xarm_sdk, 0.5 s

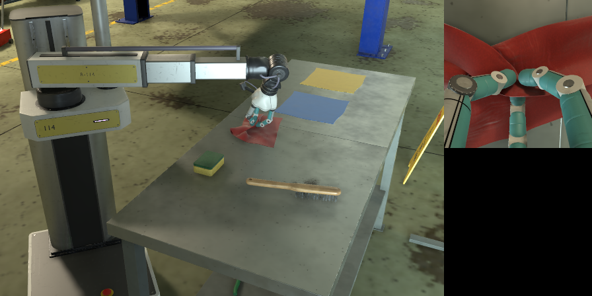R 185 652 31, -34 -15 -93, -26 96 -6, 5, tips 0 -11 145, 9 4 144, -9 5 144. Camera 1637 34 792, -83 28 -48, 32 95 0
arm.set_servo_cartesian([185.1, 652.3, 30.6, -176.5, -21.5, -166.2])
arm.set_gripper_position(31)
arm.move_thumb(0.0, -11.1, 144.6)
arm.move_index(9.3, 4.3, 143.9)
arm.move_middle(-9.3, 5.0, 144.2)

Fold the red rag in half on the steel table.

arm.set_servo_cartesian([203.8, 670.3, 34.4, -171.2, -22.2, -167.2])
arm.set_gripper_position(0)
arm.move_thumb(0.0, -9.8, 143.7)
arm.move_index(7.7, 4.4, 143.5)
arm.move_middle(-6.4, 3.4, 142.8)
